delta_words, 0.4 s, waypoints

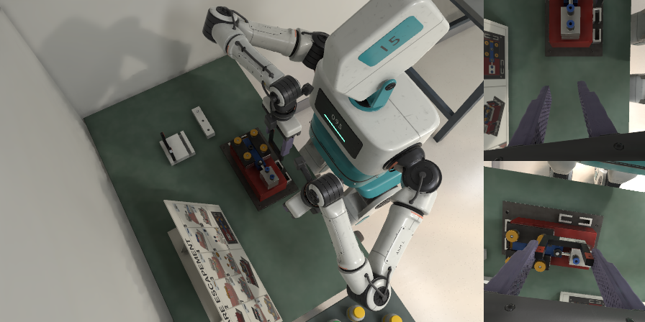R 95 1068 568, -1 100 0, 48 0 -87, 77. L 135 1085 376, -17 96 22, 80 0 61, 40. Base. Camera 2118, -1 91 42, 100 1 0

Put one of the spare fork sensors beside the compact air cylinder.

R right 31 down 37 near 11 tipaway 0 close 10 L right 0 B500500500
